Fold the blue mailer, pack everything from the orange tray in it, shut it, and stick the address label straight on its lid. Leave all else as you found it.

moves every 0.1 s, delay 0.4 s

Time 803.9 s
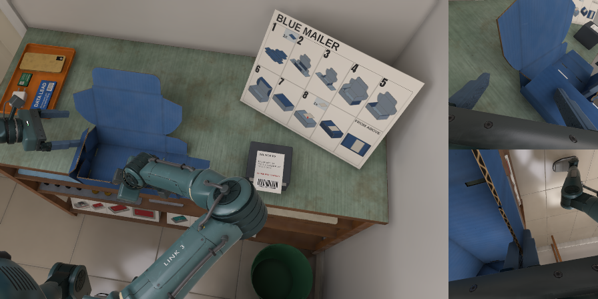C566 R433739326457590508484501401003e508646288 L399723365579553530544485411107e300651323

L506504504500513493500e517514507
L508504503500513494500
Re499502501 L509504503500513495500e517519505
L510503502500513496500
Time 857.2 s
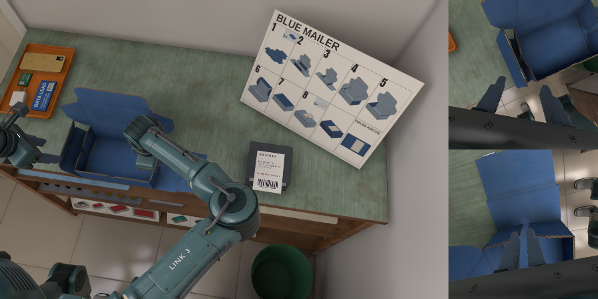C566 R457731344501600509484509402013e507655289 L390709342526593527574499433056e307626324

L487508507499483501500
L490512507500483501500
L494517507500484501500
L500524505499487501500
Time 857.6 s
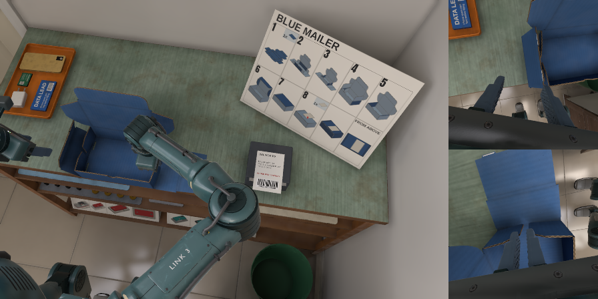C566 R457731344501600509484509402013e507655289 L383709346517594531589499455060e305627323

L505527502499491500500
L504518501
L502506500500499500500e505501503
L501501500
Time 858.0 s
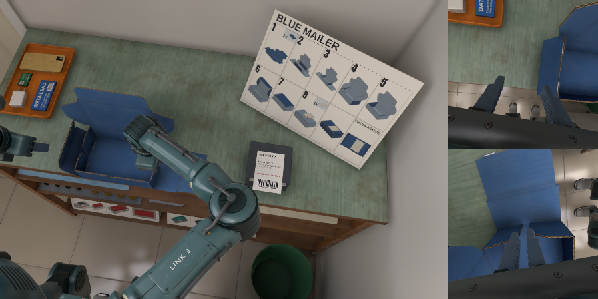C566 R457731344501600509484509402013e507655289 L379715349508594533598500478060e309631326

hold
hold
hold
L505500500
